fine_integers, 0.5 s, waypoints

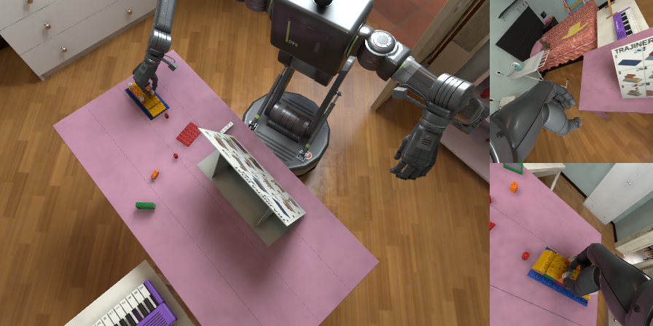R 443 -469 71, 1 0 -100, 96 -28 1, 4, tips 15 32 124, 17 57 126, 6 45 63, -10 43 56, -22 42 51. L 389 429 408, 0 -1 -100, -97 -25 0, 26, tips 15 -26 124, 21 -67 126, 4 -67 125, -12 -68 122, -28 -70 109. Base. Camera 894 245 1223, -32 -18 -93, -54 84 3
44311,-46896,7085,25091,18787,109,432,1534,3172,12415,1716,5727,12571,635,4481,6283,-1016,4258,5605,-2216,4180,5104,38851,42896,40837,24797,-19221,56,2588,1507,-2627,12437,2095,-6700,12561,412,-6730,12493,-1242,-6832,12160,-2760,-7017,10913,0,0,0

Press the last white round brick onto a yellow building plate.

44303,-46913,6810,25114,18819,62,1267,1519,2437,12428,1681,6548,12550,633,4431,6477,-1022,4269,5743,-2148,4080,5202,38958,42813,40857,24802,-19227,50,2590,1514,-2637,12436,2093,-6709,12564,413,-6683,12541,-1246,-6900,12167,-2753,-7003,10911,-6,1,0
